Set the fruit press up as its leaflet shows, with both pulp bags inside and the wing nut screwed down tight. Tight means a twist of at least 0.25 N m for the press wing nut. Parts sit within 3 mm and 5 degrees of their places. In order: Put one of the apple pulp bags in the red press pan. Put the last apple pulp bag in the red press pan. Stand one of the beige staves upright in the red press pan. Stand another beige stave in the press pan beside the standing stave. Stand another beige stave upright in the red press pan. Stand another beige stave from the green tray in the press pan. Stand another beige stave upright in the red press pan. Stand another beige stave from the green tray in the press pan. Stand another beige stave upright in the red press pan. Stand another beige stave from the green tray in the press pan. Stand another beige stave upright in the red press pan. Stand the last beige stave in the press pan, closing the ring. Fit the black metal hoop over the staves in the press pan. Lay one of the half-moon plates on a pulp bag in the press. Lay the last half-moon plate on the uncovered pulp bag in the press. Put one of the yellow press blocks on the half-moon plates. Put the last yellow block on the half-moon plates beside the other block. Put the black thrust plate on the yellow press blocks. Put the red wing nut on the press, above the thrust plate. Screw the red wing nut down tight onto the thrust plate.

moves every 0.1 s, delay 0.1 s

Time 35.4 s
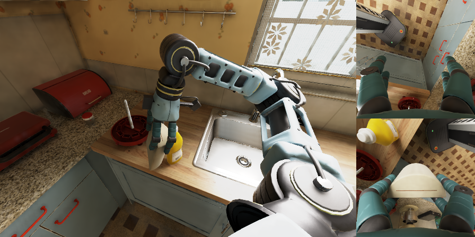C540 R485572320473596492527500404078t519455631i519548631m481535631r481462632e571551332 L408578250500600500400500510112t519566631i519434631m481434631r481566631e387549180 E461540

Ri503476499m503503500r502498500 B543517499
Ri503476499m503503500r502499500 B540516500
Rt499515500i503475499m503502500r502500500 B537514500
Ri503474499m503501500r502500500 B533513500
Rt499516499i503474499m503501500r502500500 B530512499
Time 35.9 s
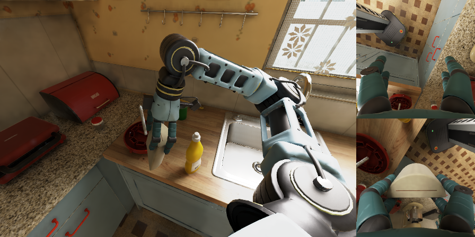C540 R485572320473596492527500404078t519455631i519548631m481535631r481462632e571551333 L408578250500600500400500510112t519566631i519434631m481434631r481566631e387549181 E461540

Ri503474498m503501500r502500499 B527511499
Ri503473498m503501500r502500499 B523509500
Ri503474499m504501500r502500500 B519507500
Rt499515499i503475499m504502500r502499500 B516506500
Ri503476499m504503500r502498500 B512505500
